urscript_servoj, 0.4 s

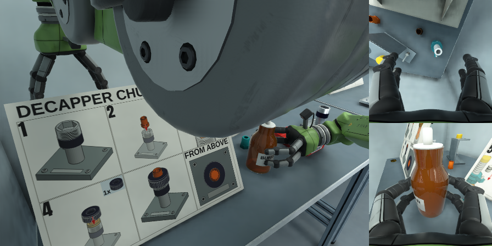R joints 49 -32 53 46 119 -133 22, 374 -187 64, 45 87 -20, 89 -46 0, 61, tips 18 -39 147, 18 38 146, -18 38 146, -18 -39 146. L joints 3 30 52 26 128 137 44, 638 222 221, -1 0 -100, -15 99 0, 126, tips 19 74 147, 18 -74 147, -18 -74 147, -18 74 147. Torso joints 766. Base. Camera 95 292 402, 71 -52 -46, -58 -82 3
servoj([0.8583, -0.5584, 0.9321, 0.8045, 2.0784, -2.3197, 0.3755]) # right
rq_move(131) # right
set_thumb([0.018, -0.039, 0.147]) # right
set_index([0.018, 0.038, 0.146]) # right
set_middle([-0.018, 0.038, 0.146]) # right
set_ring([-0.018, -0.039, 0.146]) # right
servoj([0.0455, 0.5203, 0.9021, 0.4514, 2.2344, 2.3974, 0.7707]) # left
rq_move(0) # left
set_thumb([0.019, 0.074, 0.147]) # left
set_index([0.018, -0.074, 0.147]) # left
set_middle([-0.018, -0.074, 0.147]) # left
set_ring([-0.018, 0.074, 0.147]) # left
set_torso([0.766])
set_base([0.000, 0.000, 0.0000])

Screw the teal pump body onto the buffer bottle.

servoj([0.8587, -0.5584, 0.9325, 0.8043, 2.0795, -2.3210, 0.3758]) # right
rq_move(161) # right
set_thumb([0.018, -0.014, 0.141]) # right
set_index([0.018, 0.000, 0.135]) # right
set_middle([-0.018, 0.000, 0.135]) # right
set_ring([-0.018, -0.001, 0.135]) # right
servoj([0.1019, 0.5109, 0.7931, 0.5097, 2.3123, 2.2799, 0.8091]) # left
set_thumb([0.019, 0.075, 0.147]) # left
